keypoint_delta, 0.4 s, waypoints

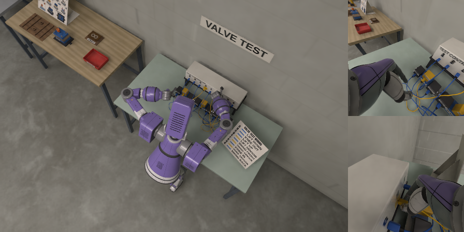R 493 2016 1027, 13 90 41, 81 14 -57, 1, tips 15 35 124, 16 58 125, 7 44 71, -10 40 63. L 48 1932 1046, 57 82 4, 54 -34 -77, 14, tips 15 -26 124, 15 -67 126, 7 -43 74, -10 -40 66. Base. Camera 2198, 2 91 41, 100 -2 0

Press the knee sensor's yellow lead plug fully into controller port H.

R500499504505500497497499502t503527488i506472486m500500496r500500496 L500500500502498497497501504t500500500i500500500m500500500r500500499
